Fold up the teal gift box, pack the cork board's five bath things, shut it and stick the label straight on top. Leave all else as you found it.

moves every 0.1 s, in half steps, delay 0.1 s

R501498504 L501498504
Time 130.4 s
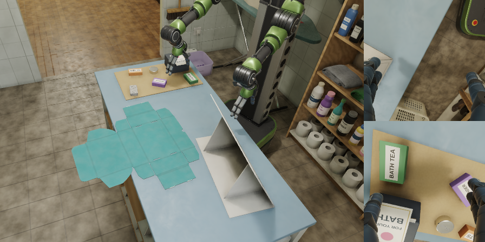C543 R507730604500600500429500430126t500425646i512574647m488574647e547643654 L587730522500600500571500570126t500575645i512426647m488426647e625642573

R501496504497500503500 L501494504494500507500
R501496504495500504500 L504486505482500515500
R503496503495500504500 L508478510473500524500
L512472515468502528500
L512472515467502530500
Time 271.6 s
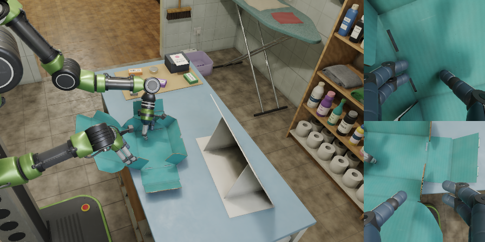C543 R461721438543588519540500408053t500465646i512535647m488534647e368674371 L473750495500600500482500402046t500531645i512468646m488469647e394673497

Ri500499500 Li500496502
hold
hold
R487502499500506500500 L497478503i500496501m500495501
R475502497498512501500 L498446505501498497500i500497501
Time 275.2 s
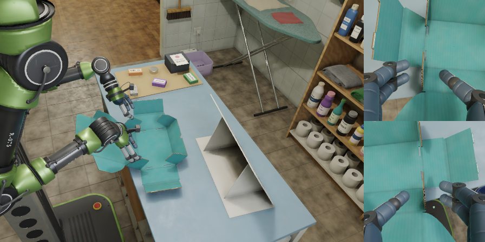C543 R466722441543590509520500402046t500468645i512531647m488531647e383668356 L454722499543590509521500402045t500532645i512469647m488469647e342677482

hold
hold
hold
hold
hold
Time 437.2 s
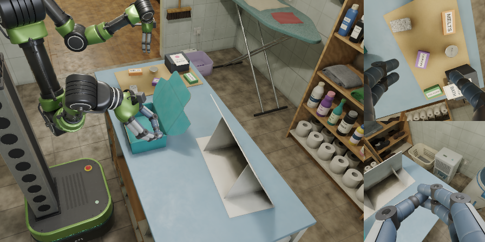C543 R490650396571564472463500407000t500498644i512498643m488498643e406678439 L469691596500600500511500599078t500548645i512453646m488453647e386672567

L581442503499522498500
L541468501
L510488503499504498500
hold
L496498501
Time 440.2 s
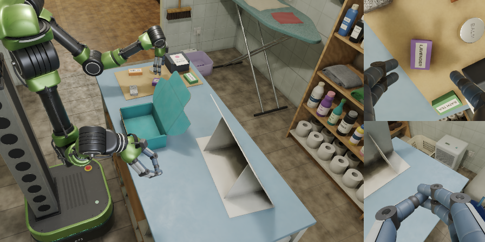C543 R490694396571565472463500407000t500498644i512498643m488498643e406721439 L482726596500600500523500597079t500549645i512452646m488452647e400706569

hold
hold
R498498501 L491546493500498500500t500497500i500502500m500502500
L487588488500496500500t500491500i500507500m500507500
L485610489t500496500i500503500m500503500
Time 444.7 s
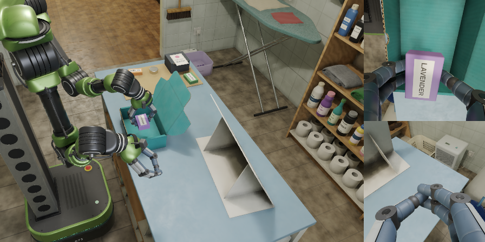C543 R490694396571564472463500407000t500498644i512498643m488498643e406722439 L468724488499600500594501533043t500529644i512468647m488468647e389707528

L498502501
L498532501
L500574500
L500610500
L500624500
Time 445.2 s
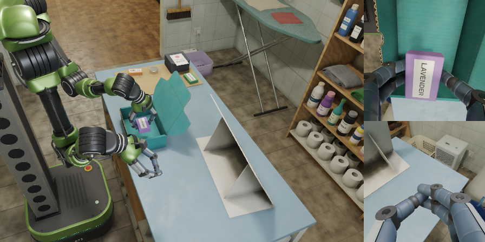C543 R490694396571564472463500407000t500498644i512498643m488498643e406722439 L469731488500600500594500533043t500529644i512468647m488468647e388708528

L500606500
L498576501t500474491i500524493m500524493
L498540501t500489497i500510498m500510498
Lt500501500i500499500m500499500
Lt500502500i500498500m500498500
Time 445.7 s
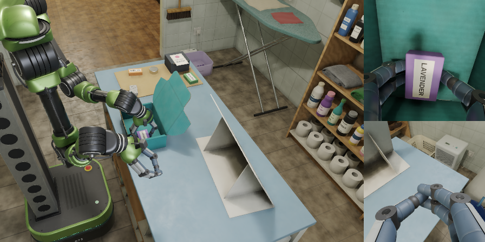C543 R490694396571564472463500407000t500498644i512498643m488498643e406722439 L469749488500600500594500533044t500529644i512468647m488468647e384711531

Lt500503500i500497500m500497500
Lt500503500i500496500m500496500
Lt500508500i500493500m500493500
Lt500508501i500495500m500495500
Lt500506501i500497500m500497500
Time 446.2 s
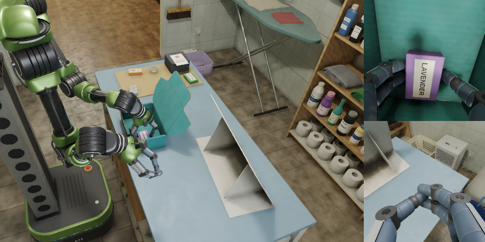C543 R490694396571564472463500407000t500498644i512498643m488498643e406722439 L469749488500600500594500533057t500536644i512462647m488462647e384712532

hold
hold
L496480501
L497456503
L501414514
L506380532t500502500i500498500m500498500
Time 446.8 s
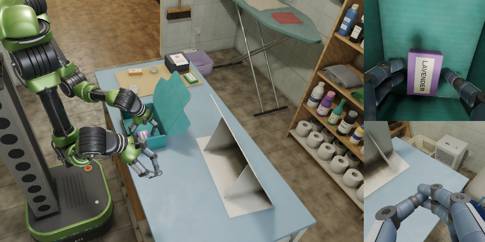C543 R490694396571564472463500407000t500498644i512498643m488498643e406722439 L469745488500600500594500533062t500540645i512461647m488461647e384711531

L497372563499498498500
L484386596499496496500t500503500i500498500m500498500
L466424627498496494500t500503500i500497500m500498500
L454458645498496494500m500498500
L445486655498496494500t500503500i500497500m500497500
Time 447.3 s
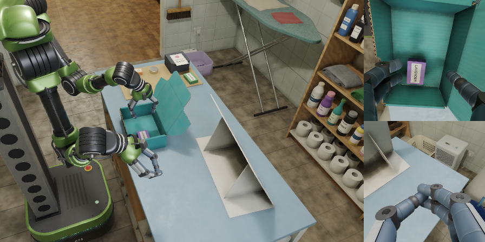C543 R490694396571564472463500407000t500498644i512498643m488498643e406722439 L468723504503600498594498535068t500543645i512458647m488458647e386712535

L440500659498494494500
L443504662498494494500t500504500i500496500m500496500
L453504665498494494500t500502500i500498500
L484502663498494494500t500504500i500496500m500496500
L521500659498494494500t500502500
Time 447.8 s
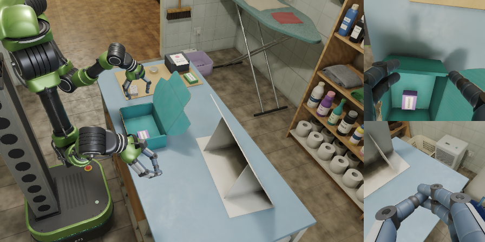C543 R490694396571564472463500407000t500498644i512498643m488498643e406722439 L458723538507600496592495538075t500547645i512455647m488454647e373721551

L564500647498494494500t500504500i500495500m500496500
L597500632498496494500i500497500
L613504619498496494500
L620506614497496493500i500499500
L621508612497494493500
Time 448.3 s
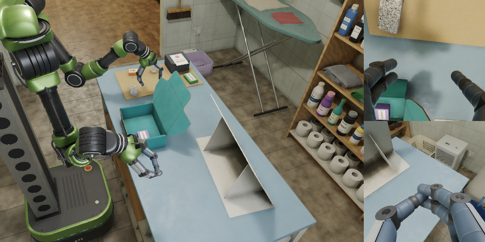C543 R490694396571564472463500407000t500498644i512498643m488498643e406722439 L474724566510599494591493542083t500551645i512450647m488450647e379719561

L621508612497494493500
L623506611499494492500
L625506612499494492500
L625506612496494491500
L626506614496494491500
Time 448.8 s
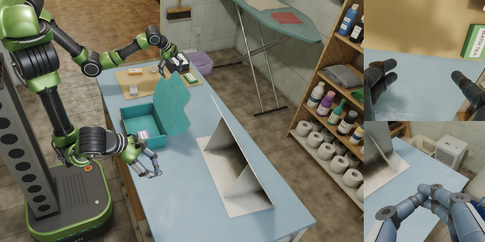C543 R490694396571564472463500407000t500498644i512498643m488498643e406722439 L501726589515599492589491545084t500551645i512450647m488450647e397709570

L622504613
L618502610500496494500
L589498583
L551498547500498496500
hold
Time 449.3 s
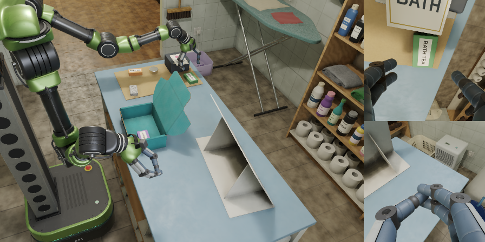C543 R490694396571564472463500407000t500498644i512498643m488498643e406722439 L525727610518598490587489548084t500551645i512450647m488450647e416688582

hold
L499496498
hold
hold
L496540495t500499500i500501500m500501500
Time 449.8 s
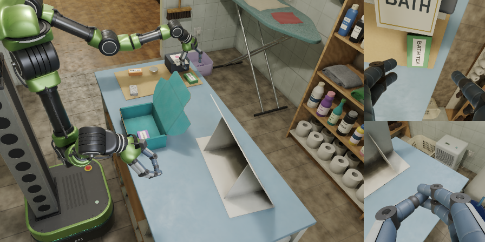C543 R490694396571564472463500407000t500498644i512498643m488498643e405722439 L526726611519598491587488548084t500551645i512450647m488450647e418685583

L492580490500498500500t500495500i500504500m500504500
L490602491t500497500i500503500m500503500
L492592497t500490500i500508500m500508500
L496570500t500479498i500516499m500516499
L497550499t500497500i500503500m500503500
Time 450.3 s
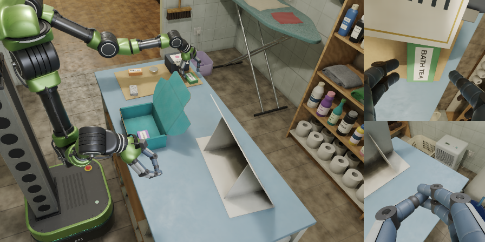C543 R490694396571564472463500407000t500498644i512498643m488498643e406722439 L526742609519598491586488549072t500545645i512455647m488455647e417687582

L497528499t500494500i500507500m500507500
Lt500496500i500505500m500505500
Lt500495500i500511500m500511500
Lt500495500i500505500m500505500
Lt500494499
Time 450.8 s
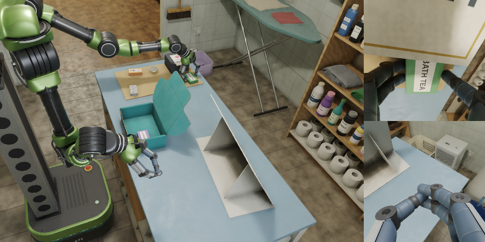C543 R490694396571564472463500407000t500498644i512498643m488498643e406722439 L526747609519598491586488549052t500535645i512466647m488466647e417687582

Lt500480495i500512497m500512497
Lt500469489i500522494m500522494
L498496501t500467488i500526493m500526493
L498478501t500467487i500527492m500527492
L496454500t500468488m500528492
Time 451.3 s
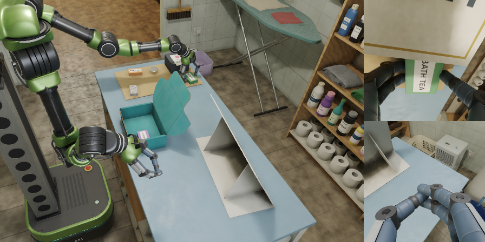C543 R490694396571564472463500407000t500498644i512498643m488498643e406722439 L526747609519598491586488549048t500531644i512466647m488466647e417687582

L489412489
L476382477t500469489
L445378457
L410400441500502500500
L378438430498504501500
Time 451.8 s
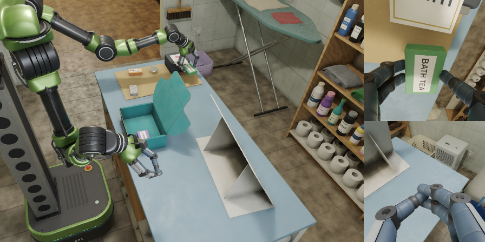C543 R490694396571564472463500407000t500498644i512498643m488498643e406722439 L521728605520598491586487549048t500531644i512466646m488466647e414691580

L361468425498506501500
L351488425499508503500
L348496424
L347500422499506503500
L349502422499506503500
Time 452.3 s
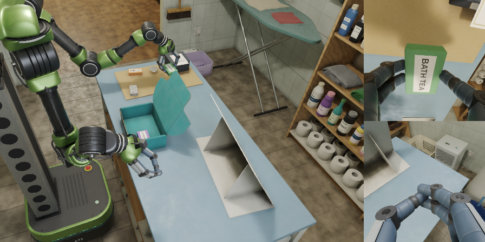C543 R490694396571564472463500407000t500498644i512498643m488498643e406722439 L492722590520598490588487546048t500531644i512466646m488466647e394710572

L352502425499508503500
L356500423
L372500408499506503500
L393500387499506503500
L432502364498508501500
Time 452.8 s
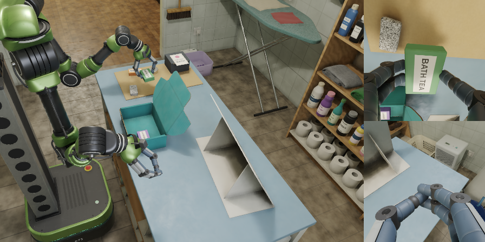C543 R490694396571564472463500407000t500498644i512498643m488498643e406722439 L463722574519598490590487542048t500531644i512466646m488466647e371722565

L469504349
L500504341498506501500
L516504339499506503500
L525502340498508501500
L526502337
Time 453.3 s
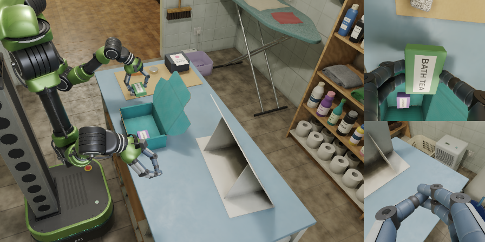C543 R490694396571564472463500407000t500498644i512498643m488498643e406722439 L459723542518598489592488538048t500531644i512466646m488466647e365723557

L526502335500506500500
L524502342
L516500386
L506500440497502499500
hold
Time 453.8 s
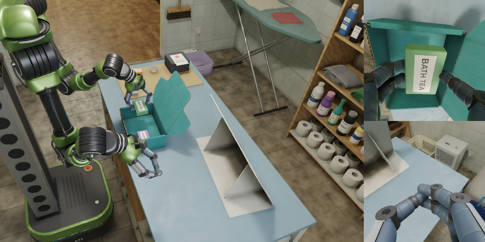C543 R490694396571564472463500407000t500498644i512498643m488498643e406722439 L463724512517598489593488535048t500531644i512466646m488466647e374720546

hold
hold
L498498501
hold
hold
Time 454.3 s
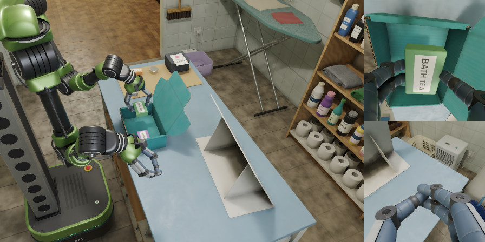C543 R490694396571564472463500407000t500498644i512498643m488498643e406722439 L463724511517598487593488535048t500531644i512466646m488466647e374720545

L497540499
L497582499
L496618500
L496620501
L494596502
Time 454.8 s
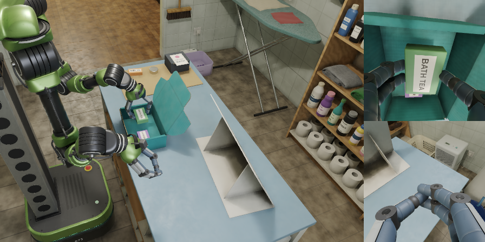C543 R490694396571564472463500407000t500498644i512498643m488498643e406722439 L464737510517598488593488535048t500531644i512466646m488466647e370721547

L496564501t500477493i500521494m500522494
L496532501t500492499i500507499m500508499
Lt500501500i500499500m500499500
Lt500502500i500498500m500498500
Lt500502500i500497500m500497500
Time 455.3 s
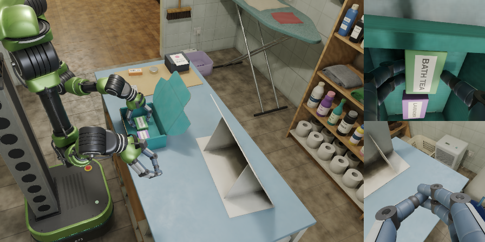C543 R490694396571564472463500407000t500498644i512498643m488498643e406722439 L463748510517598487593488535052t500533644i512465646m488465647e365723550

Lt500503500i500496500m500496500
Lt500508500i500492500m500493500
Lt500509501i500494500m500495500
Lt500506501i500496500m500497500
hold
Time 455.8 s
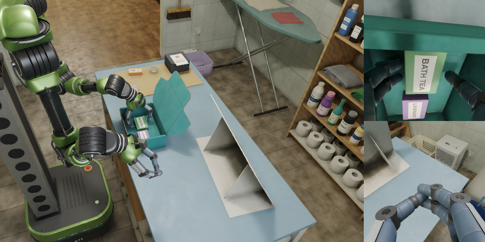C543 R490694396571564472463500407000t500498644i512498643m488498643e406722439 L463748510517598487593488535066t500542645i512459646m488458647e365723550

L498496501
L498476501
L497448503
L495406510
L492378523500494500500t500504500i500496500m500496500
L482380559497470499500t500505500i500495500m500495500
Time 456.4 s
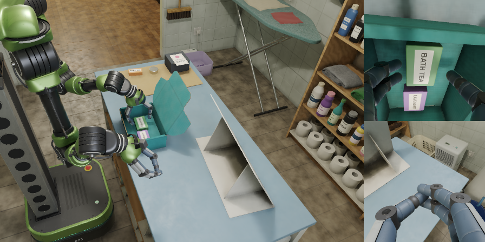C543 R490694396571564472463500407000t500498644i512498643m488498643e406722439 L463741511517598487593488535068t500543645i512458646m488458647e366722549

L471406595492442497500t500504500i500497500m500496500
L460442629487418494500t500509500i500491500m500491500
L454472647482404492500t500504500i500496500m500496500
L450492653479398491500t500511500i500489500m500489500
L450504653477396490500t500509500i500491500m500490500
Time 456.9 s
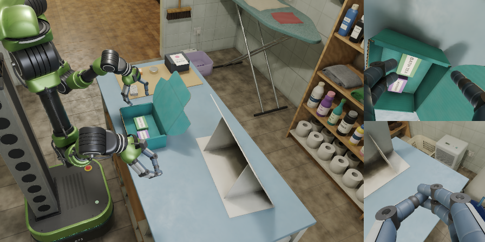C543 R490694396571564472463500407000t500498644i512498643m488498643e406722439 L458723530525596489572489568084t500551646i512450647m488450647e367722551

L449508651475400486500
L452510652474404482500
L451512655474414482500
L452514647476426483500t500501500
L463510609484450487500
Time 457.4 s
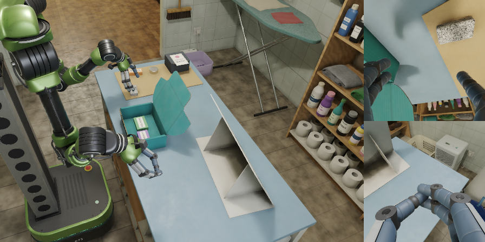C543 R490694396571564472463500407000t500498644i512498643m488498643e406722439 L450724561541591493511502599102t500560646i512441647m488441647e357725559

hold
hold
hold
hold
hold
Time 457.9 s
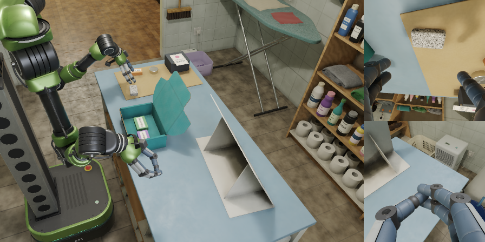C543 R490694396571564472463500407000t500498644i512498643m488498643e406722439 L446725575547588496490510599103t500561646i512441647m488441647e352726561

L490542497498494507500
L484582493495490510500t500497500i500503500m500503500
L484606491495490510500t500492501i500506501m500506501
L489598494t500497500i500502500m500502500
L495574498t500490501i500508501m500507501
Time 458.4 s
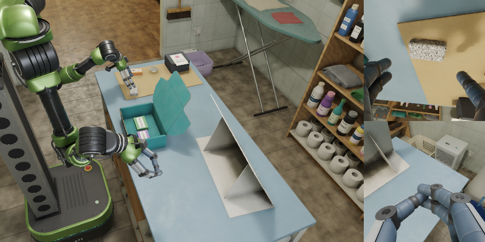C543 R490694396571564472463500407000t500498644i512498643m488498643e406722439 L445736574543590497485510598098t500558646i512443647m488443647e348726561

L498552501t500482500i500515500m500514500
L498528501t500495499i500505499m500505499
Lt500492499i500509499m500509499
Lt500499499i500501499m500500499
Lt500483498i500513500m500511500
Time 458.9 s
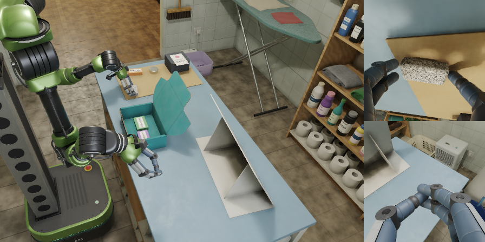C543 R490694396571564472463500407000t500498644i512498643m488498643e406722439 L444747573542591497484511598076t500546646i512453647m488453647e343726561

Lt500471494i500522498m500520498
L498494501t500466491i500528496m500525497
L498480501i500531495m500520497
L499458498t500468491i500535493m500523496
L502414489502504495500t500470492i500534494m500521496
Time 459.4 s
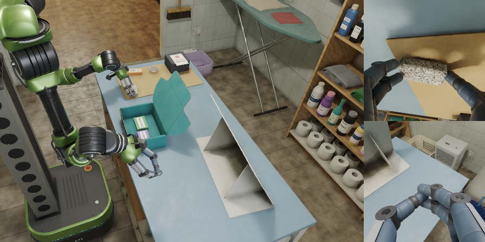C543 R490694396571564472463500407000t500498644i512498643m488498643e406722439 L444746573542591497484511598065t500539645i512453647m488460647e344726561

L505382470506512489500t500472493i500532494m500520496
L519382433510534492500t500473494i500531495m500519497
L532408395511556502500t500474494
L546446364508574514500i500530495m500518497
L552474347505580519500t500475494
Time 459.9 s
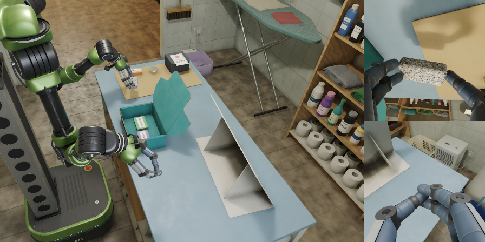C543 R490694396571564472463500407000t500498644i512498643m488498643e406722439 L447726564545589494500507600065t500539645i512453647m488460647e353726560

L553488340502582521500t500475495
L552494336499584520500
L551496338494586513500
L551502340492590507500i500529496m500517498
L549504341489590500500
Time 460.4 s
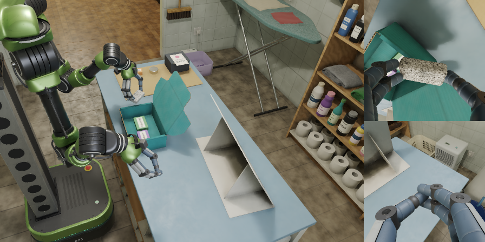C543 R490694396571564472463500407000t500498644i512498643m488498643e406722439 L457723531523595477554508584066t500539645i512454647m488460647e370722552

L549504339485588495500
L550502337484580493500
L548500344484566493500
L535500387489542494500
L517500440
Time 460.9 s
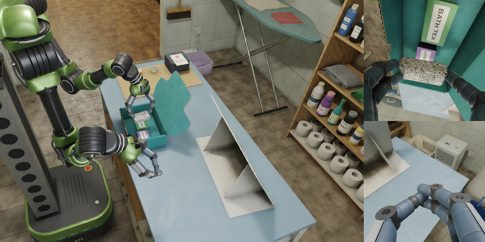C543 R490694396571564472463500407000t500498644i512498643m488498643e406722439 L467724497504592461592512538066t500539645i512454647m488460647e382716543

hold
L497500499497502499500
L497500503497500499500
hold
hold
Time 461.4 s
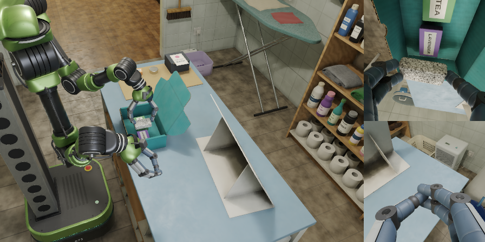C543 R490694396571564472463500407000t500498644i512498643m488498643e406722439 L469724489502591458595511528066t500539645i512454647m488460647e384714541

hold
hold
hold
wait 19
L498526501
L498554501
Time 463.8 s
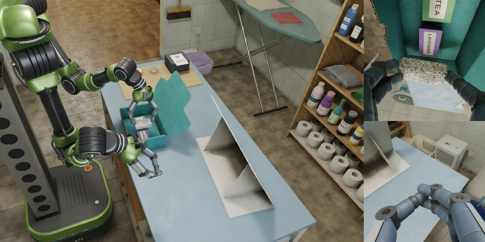C543 R490694396571564472463500407000t500498644i512498643m488498643e406722439 L469724489502591458595511529066t500539645i512454647m488460647e384714541

L499578503
L499580503
L499568503
L499552503t500481497i500522497m500513498
L499530503t500494500i500508500m500504500
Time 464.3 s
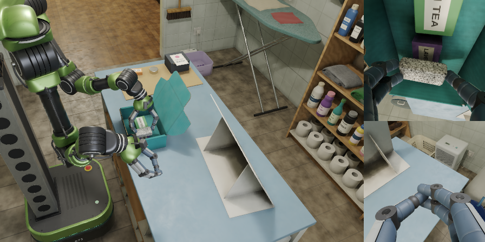C543 R490694396571564472463500407000t500498644i512498643m488498643e406722439 L469739489502591458595511529066t500539645i512454647m488460647e379717543

Lt500501500i500499500m500499500
Lt500502500i500498500m500497500
Lt500503500i500497500m500496500
Lt500504500i500496500m500495500
Lt500512500i500491500m500488500
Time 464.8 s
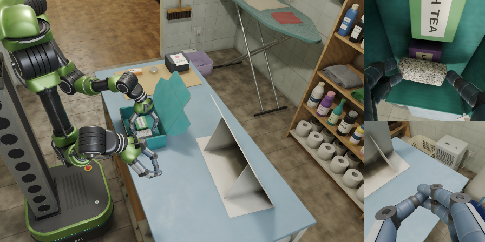C543 R490694396571564472463500407000t500498644i512498643m488498643e406722439 L469741489502591458595511529071t500542645i512450647m488458647e378718544

Lt500510500m500487500
Li500497500
Li500502500m500498500
L496494501i500505500
L496474501m500503500
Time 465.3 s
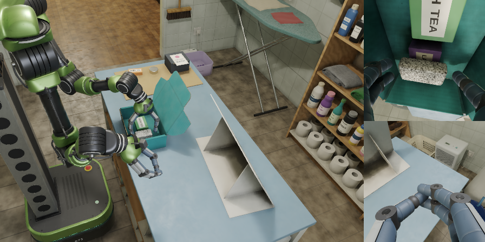C543 R490694396571564472463500407000t500498644i512498643m488498643e406722439 L469741489502591458595511529090t500553645i512445647m488446647e378718544

L495448504
L489414528500498500500
L481396561501492502500
L472410605504476505500
L466442638508462510500t500497501i500503500m500503500
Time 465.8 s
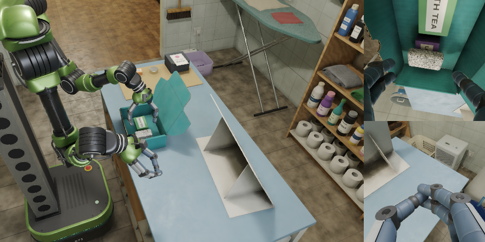C543 R490694396571564472463500407000t500498644i512498643m488498643e406722439 L468728495503591458594511531088t500553645i512448647m488448647e380717544

L465478658511450511500t500492501i500504500m500504500
L466496666511446511500t500498501i500502500m500503500
L462504667510444509500t500492500i500505500m500505500
L461506668510444509500t500500499i500503500m500503500
L458506667509442507500t500494499i500504500m500504500
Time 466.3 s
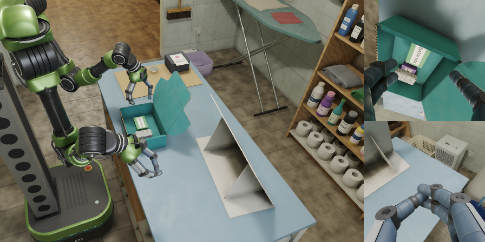C543 R490694396571564472463500407000t500498644i512498643m488498643e406722439 L462723527511593466577514562077t500547646i512452647m488452647e376720552

L458508667509442507500t500502500i500501500m500501500
L458506667509442505500
L458506667506442504500m500499500
L459504664505442502500
L461504664505442502500
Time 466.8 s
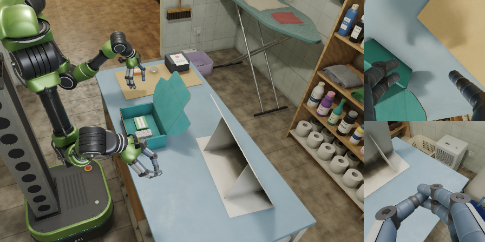C543 R490694396571564472463500407000t500498644i512498643m488498643e406722439 L455725562519595476545513588076t500547646i512454647m488454647e369722560

L461504664504442500500
L461506664504442499500
L461508664501442497500
L461508664501442497500
L461506664501450497500
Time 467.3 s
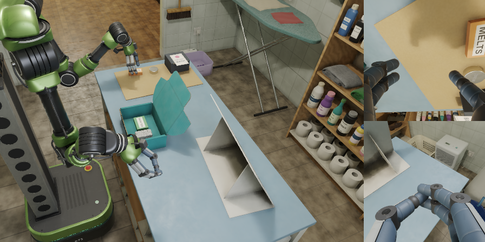C543 R490694396571564472463500407000t500498644i512498643m488498643e406722439 L449725595528595487506512599076t500547646i512454647m488454647e366723566

L464504654501460497500
L473502612
L484500562502488499500
hold
hold
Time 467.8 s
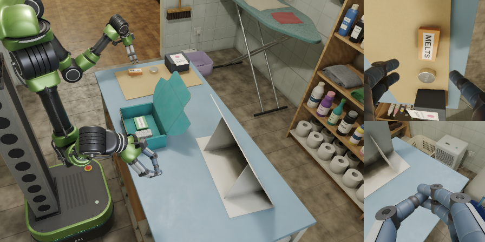C543 R490694396571564472463500407000t500498644i512498643m488498643e406722439 L444726620531595493485512598077t500547646i512454647m488454647e368722574

L498500501
hold
L497510499
L495548493t500491500i500507500m500507500
L493586488t500496500i500504500m500504500
